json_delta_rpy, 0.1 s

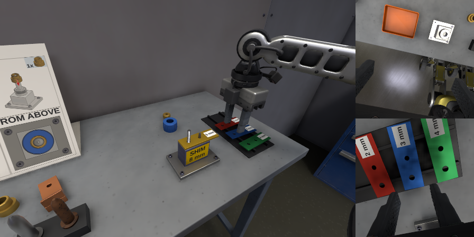R 364 -368 61, 0 0 -100, -100 5 0, 43. L 299 373 348, 0 0 -100, 0 -100 0, 110. Base. Head -29 33. Camera 118 -43 319, 73 -41 -54, -49 -87 0

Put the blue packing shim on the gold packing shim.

{"right": {"position": {"x": 0.5, "y": -0.2, "z": -4.4}}}
